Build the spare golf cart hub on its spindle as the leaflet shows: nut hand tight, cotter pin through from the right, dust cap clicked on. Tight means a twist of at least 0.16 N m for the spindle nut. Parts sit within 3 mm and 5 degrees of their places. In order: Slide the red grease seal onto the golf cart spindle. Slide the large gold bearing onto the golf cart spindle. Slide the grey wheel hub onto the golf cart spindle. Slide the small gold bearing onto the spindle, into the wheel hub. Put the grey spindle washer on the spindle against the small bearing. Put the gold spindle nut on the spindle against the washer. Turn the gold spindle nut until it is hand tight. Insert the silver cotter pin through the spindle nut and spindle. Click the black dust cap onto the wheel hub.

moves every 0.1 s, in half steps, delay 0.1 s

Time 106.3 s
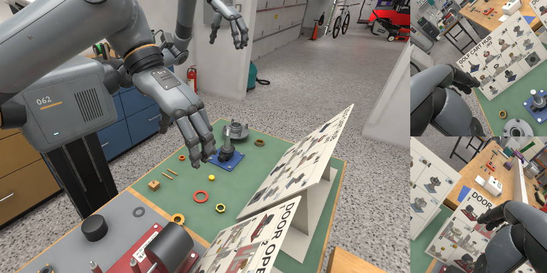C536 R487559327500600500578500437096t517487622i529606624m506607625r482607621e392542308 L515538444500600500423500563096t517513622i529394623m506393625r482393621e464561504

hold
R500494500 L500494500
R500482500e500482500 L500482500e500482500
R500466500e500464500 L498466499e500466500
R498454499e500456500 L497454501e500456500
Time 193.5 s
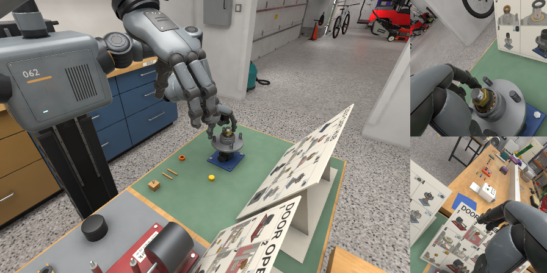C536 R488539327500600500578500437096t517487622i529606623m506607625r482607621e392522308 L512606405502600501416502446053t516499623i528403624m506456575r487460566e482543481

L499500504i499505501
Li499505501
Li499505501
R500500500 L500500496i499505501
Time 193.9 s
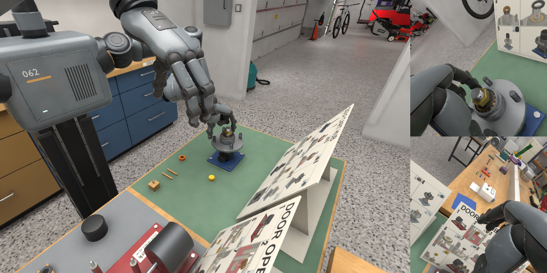C536 R487539327500600500578500437096t517487622i529606623m506607625r482607621e391522308 L512606405502600501416502446051t516499623i528406625m506456575r487460566e483543481

L502500484
L499500474i499505501
L494500472e510506474
R499500497 L485500473i499506500
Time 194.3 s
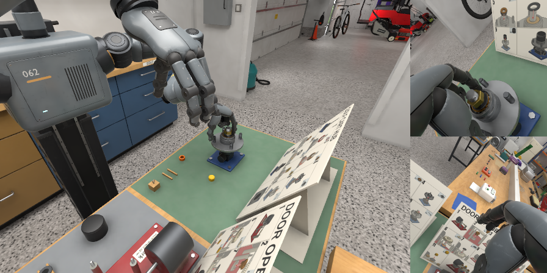C536 R487539328500600500578500437096t517487622i529606623m506607625r482607621e392522308 L512606402502600501416502446051t516499623i528406625m506456575r487460566e484545478

L476498478i499507500
L470498488i499508500
L467498502
L470498512
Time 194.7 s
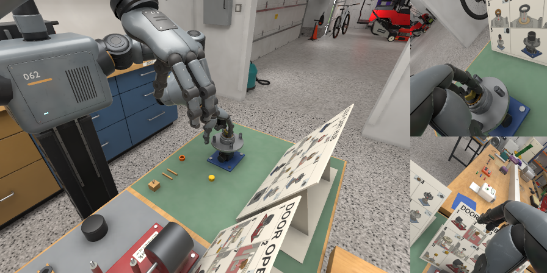C536 R487539327500600500578500437096t517487622i529606623m506607625r482607621e392523309 L508606398502600501415503447049t516499623i528410625m506456575r487460566e485546474

L479500522
R501500503 L488500530i500499500
L497500531i500497500
L506500528i500495500
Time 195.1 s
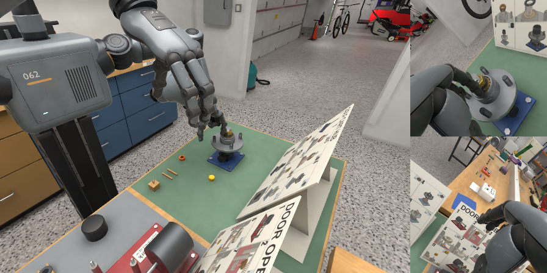C536 R487539327500600500578500437096t517487622i529606623m506607625r482607621e392523309 L504606402502600501415502447046t516499623i527416625m506456575r487460566e484545478

L517500524i501493500
L525500518i501491500
L531500510i501489499
L534500496i501489499
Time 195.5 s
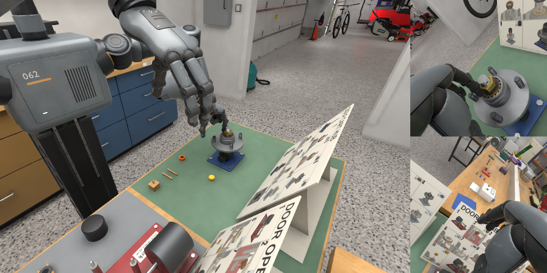C536 R487538328500600500578500437096t517487622i529606624m506607625r482607621e392523309 L506606408502600501416503446047t516499623i527414626m506456575r487460566e481542483

L532500484i501491499
L524498477
L513498473i500499500
L502498473i500504500
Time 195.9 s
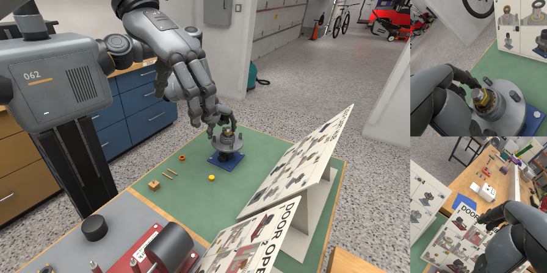C536 R487539327500600500578500437096t517487622i529606624m506607625r482607621e392523309 L512606404502600501416502446052t516499623i528403625m506456575r487460566e483543481

L495500474i500505500
L485500477i499506501
L477500482i499505501
L471500491i499505501e504498491
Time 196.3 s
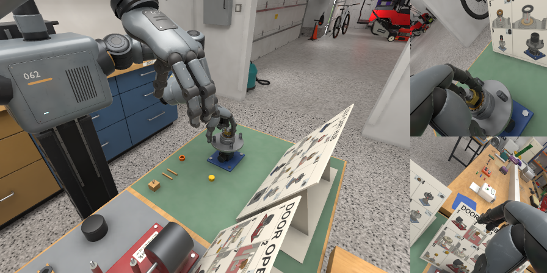C536 R487539327500600500578500437096t517487622i529606623m506607625r482607621e392523309 L511606399502600501416502446052t516499623i528405624m506456575r487460566e485546475

L470500501i499507501
L469502514
L475502525i500504500
L486500531i500500499
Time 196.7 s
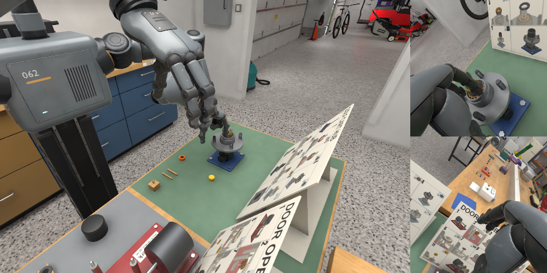C536 R487539327500600500578500437096t517487622i529606623m506607625r482607621e392523308 L504606399502600501415502447048t516499623i527413626m506456575r487460566e485546475

L496500533
L506502528i500497500
L515502523i500494500
L524500516i501492500
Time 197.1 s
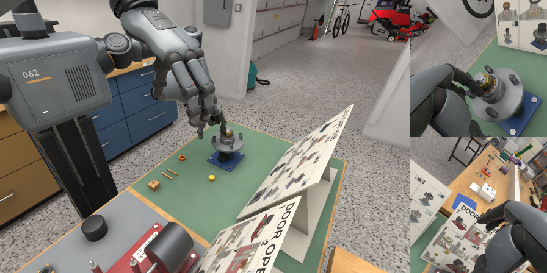C536 R487539328500600500578500437096t517487622i529606623m506607625r482607621e392523309 L504606405502600501416502447046t516499623i527415625m506456575r487460566e483543480

L531500508i501491499
L535500499i501490499
L533502487i501491499
R501502496 L524500483
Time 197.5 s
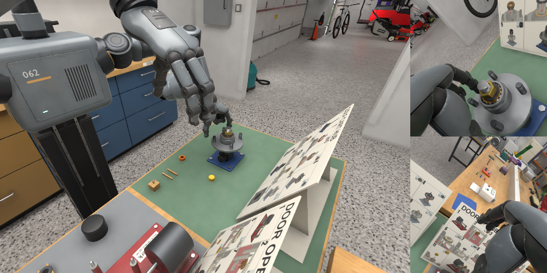C536 R487539328500600500578500437096t517487622i529606623m506607625r482607621e392523309 L510606407502600501416502446051t516499623i528407625m506456575r487460566e482542483

hold
Li500502500
Li500504501
hold
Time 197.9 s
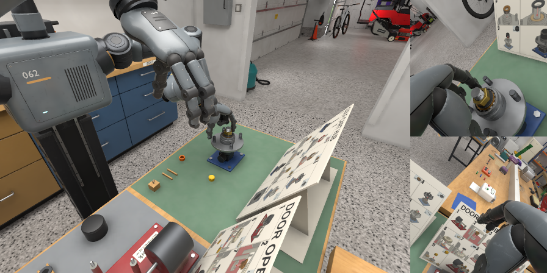C536 R487539327500600500578500437096t517487622i529606623m506607625r482607621e392523308 L512606405502600501416502446052t516499623i528404624m506456575r487460566e482543481

Li499505501
L500500496
L501500486i500505500
L502500477
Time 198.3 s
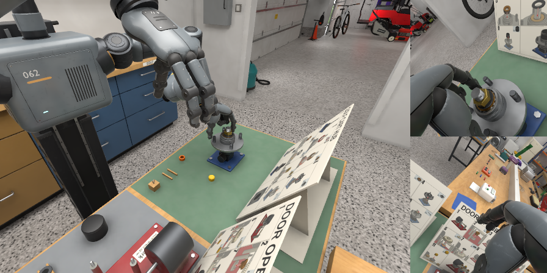C536 R487539328500600500578500437096t517487622i529606623m506607625r482607621e392523308 L512606405502600501416502446051t516499623i528406625m506456575r487460566e482543481

L498500473
L489500472i499506501
L480498475i499507501
L472498483i499508501
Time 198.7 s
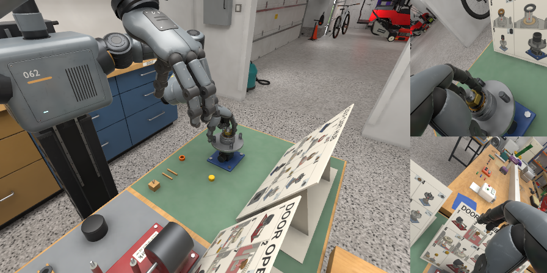C536 R487539327500600500578500437096t517487622i529606623m506607625r482607621e392523308 L511606399502600501416502446051t516499623i528406625m506456575r487460566e485546475

L469498497i499508501
L469500507
Re500502500 L474500518e496490511
L481500527
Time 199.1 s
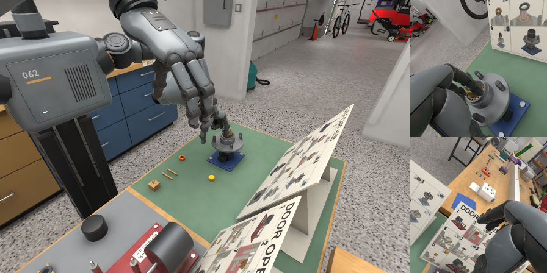C536 R487539327500600500578500437096t517487622i529606623m506607625r482607621e392523308 L505606399502600501415502447047t516499623i527414626m506456575r487460566e485547475

R501500503 L491500529i500497500
L500500528i500495499
L512500524i501493499
R501500498 L520500521i501492499
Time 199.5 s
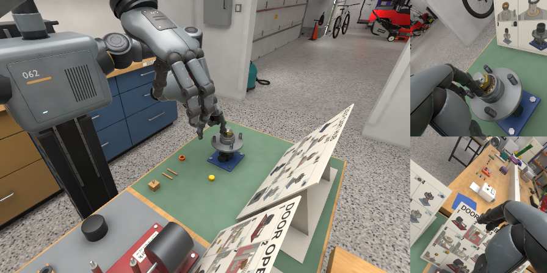C536 R487539328500600500578500437096t517487622i529606623m506607625r482607621e392523309 L503606405502600501415502447047t516499623i527415626m506456575r487460566e483544480

L527500513i501490499
R503502499 L535502503i501490499
L535502492i501491499
L529500481
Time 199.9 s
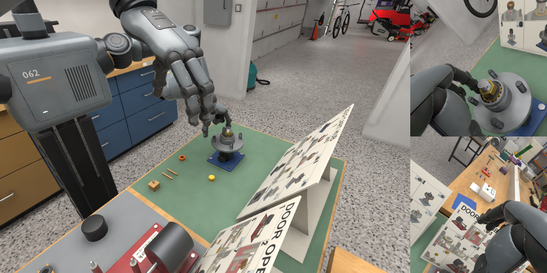C536 R487539328500600500578500437096t517487622i529606623m506607625r482607621e392523309 L509606408502600501416502446051t516499623i528407625m506456575r487460566e481542483

L517498472
L508496473i500502500
L504498484i500504500
Li499506501
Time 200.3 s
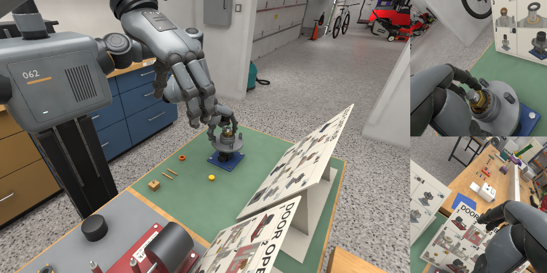C536 R487539327500600500578500437096t517487622i529606623m506607625r482607621e392523308 L512606402502600501416502446052t516499623i528403624m506456575r487460566e484544479

L499500502i499506501
Li499506501
L499500502
L506500511i499506501
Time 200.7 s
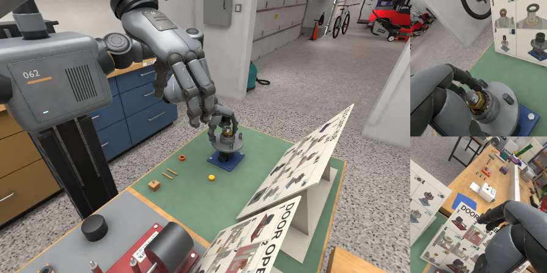C536 R487539327500600500578500437096t517487622i529606623m506607625r482607621e392523308 L513606402502600501416502447051t516499623i528406625m506456575r487460566e484545478

L515500521i499506501
L525500525500494500500
L528500522500490500500i500499500
L516500513500492500500i500497499
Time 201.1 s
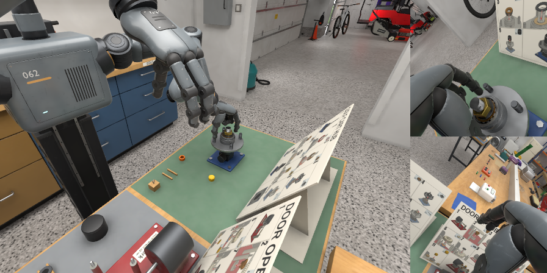C536 R487539328500600500578500437096t517487622i529606624m506607625r482607621e392523308 L517606406502600501417502444048t516499623i527412626m506456575r487460566e483543481

L505500504
Li500498500
hold
hold
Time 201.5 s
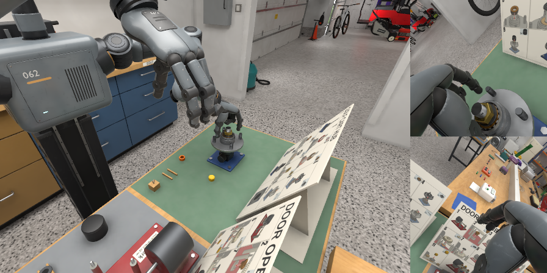C536 R487539327500600500578500437096t517487622i529606623m506607625r482607621e392523308 L518606407502600501418502442050t516499623i528409625m506456575r487460566e482543481

hold
Lt500501500i500499500
Lt500504500i500496500
Lt501508500i501491500
Lt501512499i501488499
L500500500t501510498i501491498
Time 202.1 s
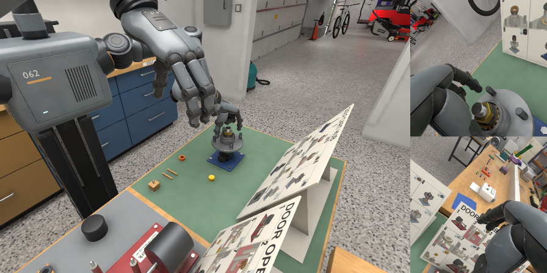C536 R487539327500600500578500437096t517487622i529606623m506607625r482607621e392523308 L518606407502600501418502442056t516503623i528404625m506456575r487460566e482543481

hold
hold
hold
hold
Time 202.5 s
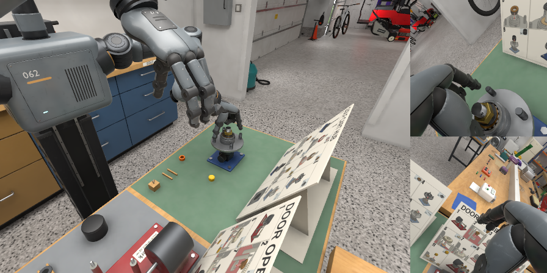C536 R487539327500600500578500437096t517487622i529606623m506607625r482607621e392523308 L518606407502600501418502442068t517512622i529399625m506456575r487460566e482543481

hold
Lt500489502i500502500
Lt499483502i499507500
Lt499481502i499510500
Lt500486501
Lt500488500i499507499
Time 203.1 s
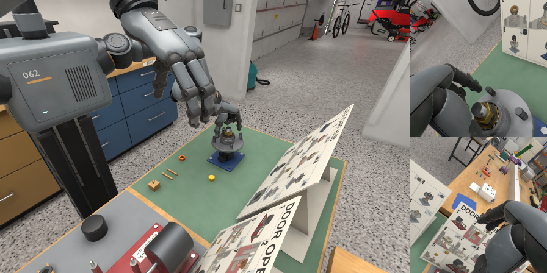C536 R487539327500600500578500437096t517487622i529606623m506607625r482607621e392523308 L518606407502600501418502442050t517498624i528407626m506456575r487460566e482543481

Lt500488500i499509500
Lt500489500i499510500
Lt500491500i499511500
Lt500493500i499511500
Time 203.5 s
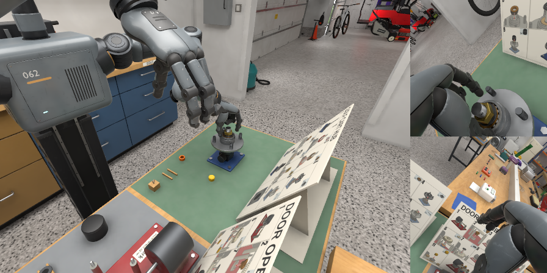C536 R487539327500600500578500437096t517487622i529606623m506607625r482607621e392523308 L518606407502600501418502442031t517484624i527417625m506456575r487460566e482543481

Lt500494500i499512500
Lt500493500i499513500
Lt500490500i499512500
Lt501497499i500505499m500500499
